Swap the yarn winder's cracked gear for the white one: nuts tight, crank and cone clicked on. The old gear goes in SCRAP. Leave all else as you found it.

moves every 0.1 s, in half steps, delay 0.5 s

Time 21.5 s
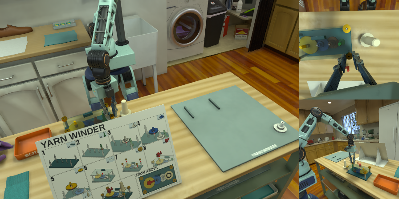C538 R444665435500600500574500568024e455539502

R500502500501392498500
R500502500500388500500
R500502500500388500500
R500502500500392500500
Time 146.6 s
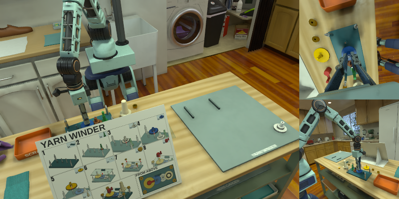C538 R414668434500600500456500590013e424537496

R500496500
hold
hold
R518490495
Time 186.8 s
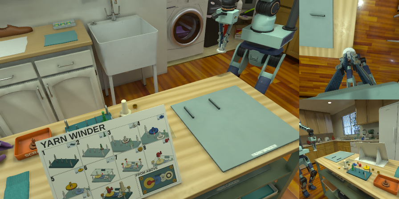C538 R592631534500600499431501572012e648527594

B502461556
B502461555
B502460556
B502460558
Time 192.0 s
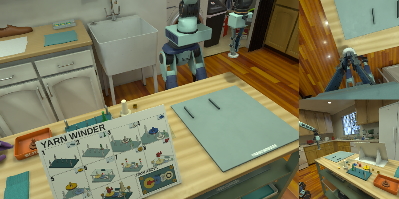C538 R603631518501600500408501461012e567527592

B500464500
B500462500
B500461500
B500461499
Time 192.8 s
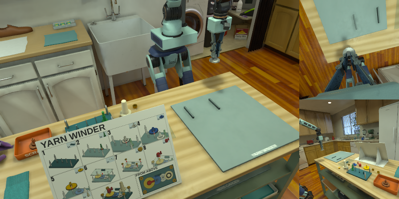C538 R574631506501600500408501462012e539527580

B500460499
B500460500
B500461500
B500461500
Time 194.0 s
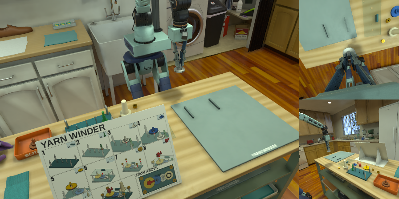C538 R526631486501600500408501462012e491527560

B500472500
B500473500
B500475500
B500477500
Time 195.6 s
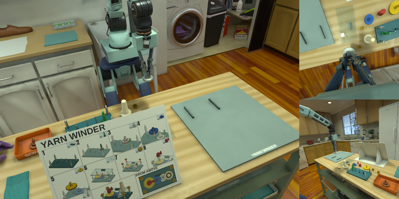C538 R488631470501600500407501462012e452527544

B503496500
B507489501
B512482501
B517476501
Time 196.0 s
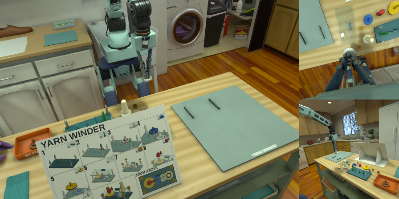C538 R487631470501600500407501462012e451527543

B520471502
B522468502
B523468502
B523468502
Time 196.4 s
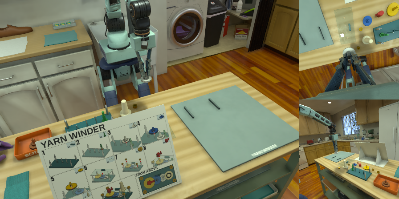C538 R485631467501600499408501462012e449527542

B521470502
B518474502
B514480501
B509487501
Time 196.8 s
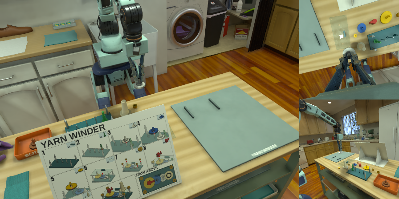C538 R477631454501600500408501462012e442527529

B504494501
hold
hold
hold
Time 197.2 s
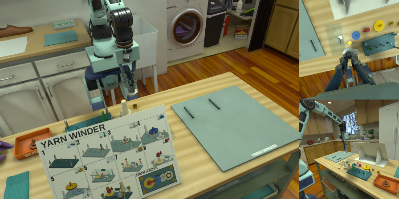C538 R470631442501600500408501461012e433527516

hold
R479506500500518500500
R456512499502540501500
R431520500502562501500
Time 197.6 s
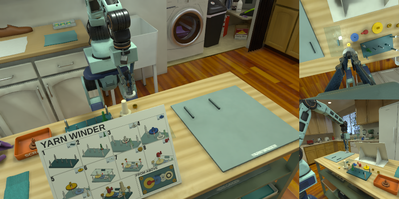C538 R469631439501600500408501461012e431527512

R415526499500578500500
R407530497500586500500
R403532496499588502500
R406536494501588502500
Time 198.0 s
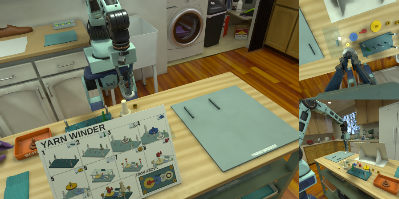C538 R466632439501600500405501470012e431527513

R409538495500586500500
R420542496500580500500
R431546500499572502500
R459540498499550502500
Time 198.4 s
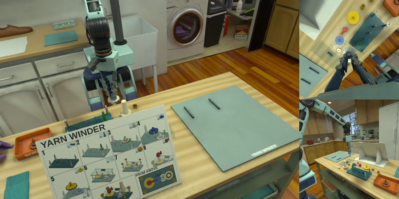C538 R447637439501600500404501528012e428526514

R482530499499526502500
R494520500499512502500
R500510500
R502504501
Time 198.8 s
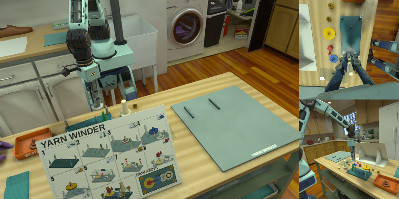C538 R428647438501600500440500580012e426527511

hold
R500500500
hold
R500502500
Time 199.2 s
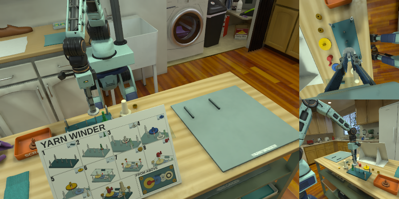C538 R424652438500600500456500590012e426529508

R500510500
R498520501
R498520501
R500514500
R500508500
R500506500
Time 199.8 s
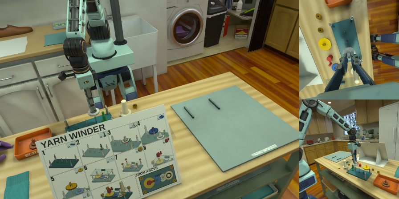C538 R424653438500600500456500590012e426529508

hold
hold
hold
R500504500
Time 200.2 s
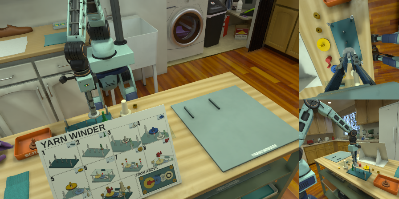C538 R424657438500600500456500590012e426530506

R500510500
R500514500
R501516498
hold
hold
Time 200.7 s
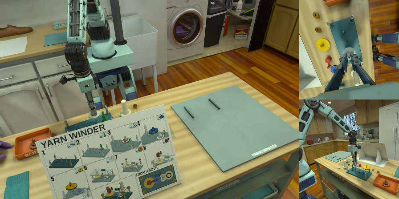C538 R424658438500600500456500590012e426530505

R498500499
hold
R498502499
R499514498
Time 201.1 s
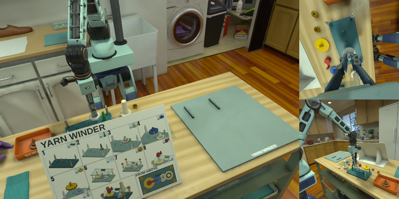C538 R424660438500600500456500590012e426531503

R501530498
R500540500
R500542500
R499536502
R498526501
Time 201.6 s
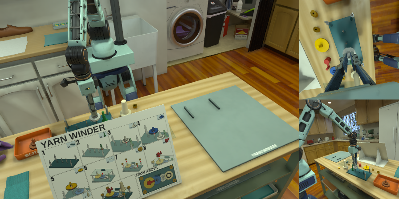C538 R424661438500600500456500590012e426532503

R498514501
hold
hold
R498504499500500500515
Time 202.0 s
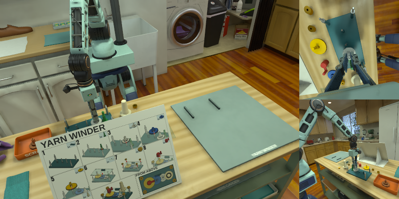C538 R424670438500600500456500590012e427535499

hold
hold
hold
R501488502
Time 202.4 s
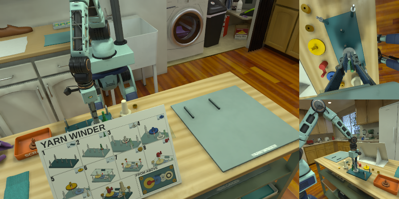C538 R424672438500600499456501590012e426536497

R499470502
R504448499
R514428496500498500500
R535434488502496501507
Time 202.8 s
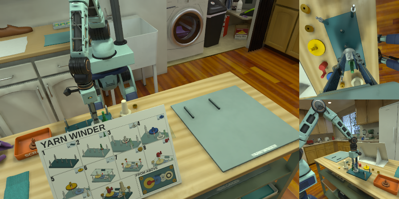C538 R424672438500600499456501590028e426536497

R564458474502494501500
R586488464502492501500
R595502462500492500500
R597510463500492500500e531528468
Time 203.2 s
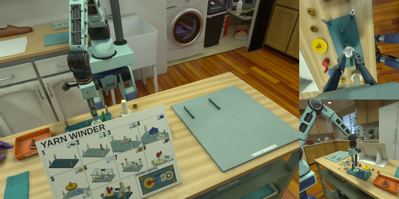C538 R424664438500600499456501590028e426533501

R593522463500492500500e533534462
R579538468499492498500
R561552477499492498500
R538552486498494499500
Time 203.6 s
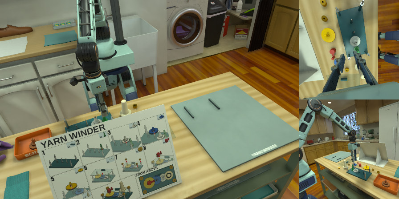C538 R439656432500600500451500587035e431532503

R514542494498496499500
R502526499
R499514502
R499506502
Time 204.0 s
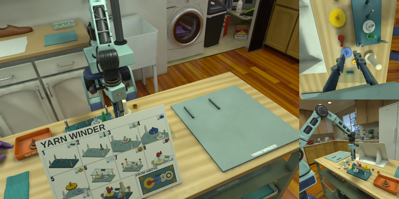C538 R458662425500600500446500584035e439540495

hold
hold
R500514500
R502526501
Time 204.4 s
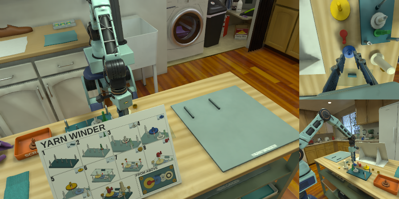C538 R461670424500600500444500583035e442545490

R502528501
R499520502
hold
R500502500
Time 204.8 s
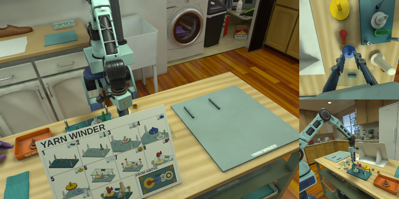C538 R461671424500600499444501583035e442545490

hold
R500500500500500500473
hold
hold
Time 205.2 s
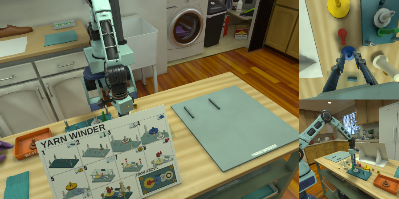C538 R461676424500600500444500583035e443548488

hold
hold
hold
hold
hold
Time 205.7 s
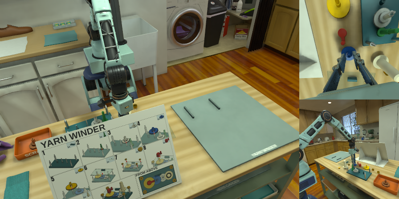C538 R461676424500600500444500583022e443548487

R500492500
R500480500
R500472500
R500472500
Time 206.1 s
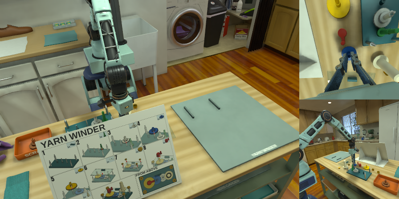C538 R461676424500600500444500583013e443548487

R500480500
R500490500
hold
hold
R498480501
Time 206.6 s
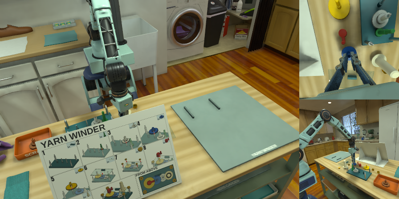C538 R461672424500600499444501583013e442546489

R491456502500502500500
R475434505500506500500
R455426509502506501500
R433436515502506501500
